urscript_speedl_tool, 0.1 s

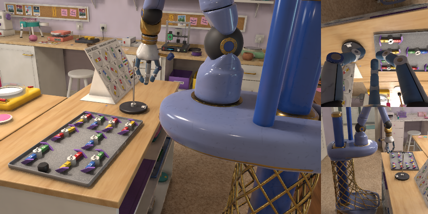R -45 308 1027, -7 99 10, -78 1 -62, 20, tips 0 -30 147, 10 6 147, -10 6 147. Base. Camera 1270, 2 38 93, 100 -4 0

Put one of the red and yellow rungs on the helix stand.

speedl(in_tool([-0.018, 0.189, 0.142, 0.19, -0.19, 1.15]), a=5)
rq_move(220)
set_thumb([0.000, 0.000, 0.000])
set_index([0.000, 0.000, 0.000])
set_middle([0.000, 0.000, 0.000])
set_base([0.000, 0.000, 0.00])
